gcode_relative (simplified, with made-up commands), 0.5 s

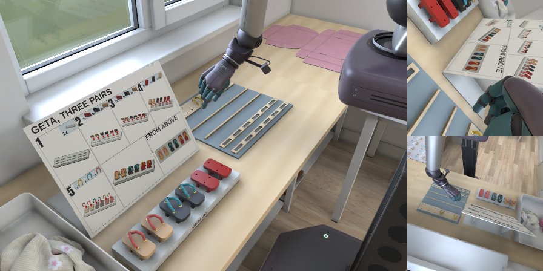R 533 24 109, 35 -1 -94, 10 99 3, 28, tips 14 17 124, 15 77 125, 6 43 74, -10 40 66, -21 40 59. Base. Camera 58 839 703, 41 -67 -61, -85 -52 0

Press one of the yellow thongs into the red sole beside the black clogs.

G91 G1 X73.7 Y-67.5 Z-10.2
